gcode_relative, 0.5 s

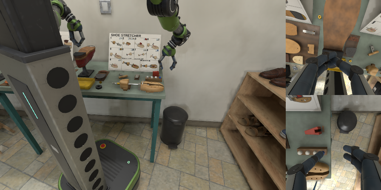R 576 -187 895, -1 0 -100, 55 -84 -1, 50, tips 0 -34 146, 12 33 146, -12 33 146. L 310 366 1026, 0 0 -100, 54 -84 0, 0, tips 0 0 142, 12 0 145, -12 -2 145. Base. Camera -292 -503 1265, 72 42 -56, 52 -86 2

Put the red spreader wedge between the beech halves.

T1 G91 G1 X2.8 Y26.3 Z-7.4 A-0.2 B0.0 C-26.7 S50.2
T2 G91 G1 X0.0 Y0.0 Z0.0 A0.0 B0.0 C0.0 S0.6
